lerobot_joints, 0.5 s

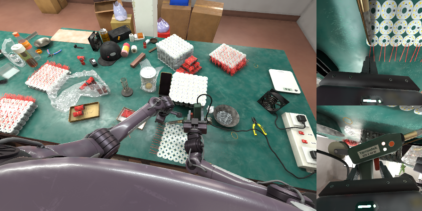R joints 18 24 -83 75 64 -23 27, 531 -109 886, 97 -3 -23, -3 97 -25, 54. L joints 25 1 -34 52 -23 -74 134, 505 86 766, 3 16 -99, -99 15 0, 0. Torso joints 870. Base. Head 12 58. Camera 122 14 1567, 52 11 -85, 21 -98 0
{"right_j1.pos": 18.1, "right_j2.pos": 23.8, "right_j3.pos": -82.7, "right_j4.pos": 74.9, "right_j5.pos": 63.8, "right_j6.pos": -23.0, "right_j7.pos": 27.5, "right_grip.pos": 49, "left_j1.pos": 24.9, "left_j2.pos": 1.4, "left_j3.pos": -34.2, "left_j4.pos": 51.7, "left_j5.pos": -23.0, "left_j6.pos": -73.9, "left_j7.pos": 133.9, "left_grip.pos": 0, "t1.pos": 870.4, "forward.pos": 0.0, "left.pos": 0.0, "turn_left.pos": 0.0, "pan.pos": 12.0, "tilt.pos": 57.9}

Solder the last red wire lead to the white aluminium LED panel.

{"right_j1.pos": 18.1, "right_j2.pos": 26.5, "right_j3.pos": -82.6, "right_j4.pos": 78.6, "right_j5.pos": 64.2, "right_j6.pos": -23.8, "right_j7.pos": 25.6, "right_grip.pos": 41, "left_j1.pos": 24.9, "left_j2.pos": 1.4, "left_j3.pos": -34.3, "left_j4.pos": 51.7, "left_j5.pos": -22.8, "left_j6.pos": -73.8, "left_j7.pos": 134.0, "left_grip.pos": 0, "t1.pos": 870.4, "forward.pos": 0.0, "left.pos": 0.0, "turn_left.pos": 0.0, "pan.pos": 11.9, "tilt.pos": 57.9}
